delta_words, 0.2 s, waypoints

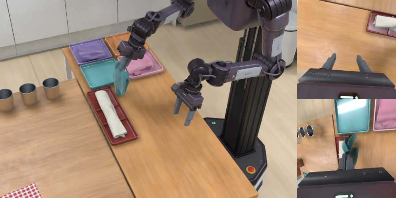R -83 1187 1519, -43 89 -12, 81 44 38, 3. L 157 1195 1232, -22 96 -18, -51 4 86, 66. Base. Camera 1339, 2 67 74, 100 -3 0

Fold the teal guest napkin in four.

R right 22 down 12 near 12 tipnear 1 tipleft 1 open 1 L left 1 away 1 B501500500
